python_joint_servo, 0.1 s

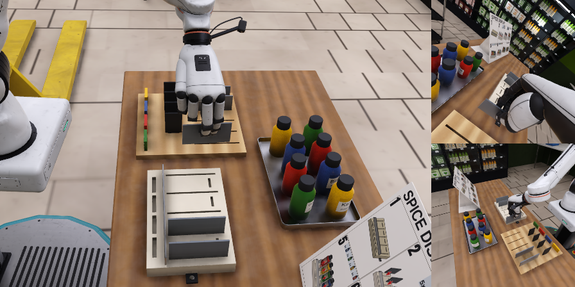R joints -17 14 111 -65 81 95, 563 8 971, -1 -3 -100, 16 -99 3, 0, tips 22 55 176, 35 75 178, 9 74 177, -15 60 80, -31 60 72. Torso joints 505. Base. Camera 534 -839 1644, 5 76 -65, 100 -1 6
arm.servo_j([-0.303, 0.243, 1.932, -1.132, 1.419, 1.654])
arm.gripper.move(0.000)
arm.move_thumb(0.022, 0.055, 0.176)
arm.move_index(0.035, 0.075, 0.178)
arm.move_middle(0.009, 0.074, 0.177)
arm.move_ring(-0.015, 0.060, 0.080)
arm.move_little(-0.031, 0.060, 0.072)
torso.move(0.505)
base.move(0.000, 0.000, 0.000)

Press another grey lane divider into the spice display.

arm.servo_j([-0.218, 0.203, 1.988, -1.148, 1.354, 1.637])
arm.move_thumb(0.024, 0.080, 0.166)
arm.move_index(0.030, 0.062, 0.172)
arm.move_middle(0.008, 0.062, 0.171)
arm.move_ring(-0.015, 0.061, 0.079)
arm.move_little(-0.030, 0.059, 0.072)
